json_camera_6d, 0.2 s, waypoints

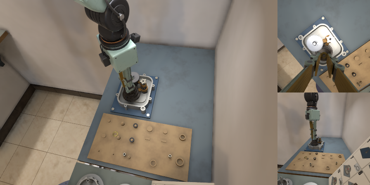R -47 -32 749, 10 53 84, 52 69 -49, 23. Camera 733, -10 -53 -84
{"arm": {"position": [-0.047, -0.032, 0.749], "rotation": [0.848, -0.488, 0.208, 0.522, 0.695, -0.495], "gripper": 0.023}}

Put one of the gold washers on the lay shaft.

{"arm": {"position": [-0.048, -0.032, 0.750], "rotation": [0.848, -0.488, 0.208, 0.522, 0.695, -0.494], "gripper": 0.038}}
